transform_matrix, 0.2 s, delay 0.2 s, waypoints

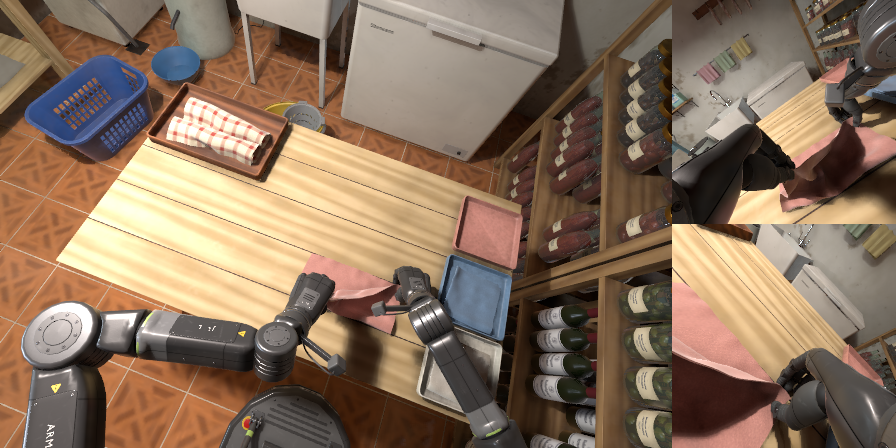R 621 -92 16, 0 0 -100, 96 26 0, 22, tips 15 28 125, 21 65 125, 4 66 125, -12 66 122, -27 68 109. L 513 82 126, 23 -11 -97, -97 6 -24, 0, tips 15 -41 126, 22 -49 125, 4 -48 126, -13 -47 122, -27 -49 110. Base. Camera 377 81 858, 39 5 -92, 35 -93 9
right matrix: -0.264 0.964 0.003 0.621 0.964 0.264 -0.003 -0.092 -0.004 0.003 -1.000 0.016; gripper: 0.022; thumb: 0.015 0.028 0.125; index: 0.021 0.065 0.125; middle: 0.004 0.066 0.125; ring: -0.012 0.066 0.122; little: -0.027 0.068 0.109
left matrix: -0.087 -0.969 0.232 0.513 -0.991 0.061 -0.115 0.082 0.097 -0.240 -0.966 0.126; gripper: 0.000; thumb: 0.015 -0.041 0.126; index: 0.022 -0.049 0.125; middle: 0.004 -0.048 0.126; ring: -0.013 -0.047 0.122; little: -0.027 -0.049 0.110
base: 0.000 0.000 0.000

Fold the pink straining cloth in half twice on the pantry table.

right matrix: -0.264 0.964 0.012 0.621 0.964 0.264 -0.001 -0.092 -0.004 0.011 -1.000 0.017; thumb: 0.015 0.027 0.125; index: 0.021 0.065 0.126
left matrix: -0.087 -0.969 0.231 0.513 -0.991 0.061 -0.115 0.082 0.097 -0.239 -0.966 0.126; thumb: 0.016 -0.060 0.119; index: 0.020 -0.039 0.122; middle: 0.004 -0.043 0.123; ring: -0.013 -0.048 0.122
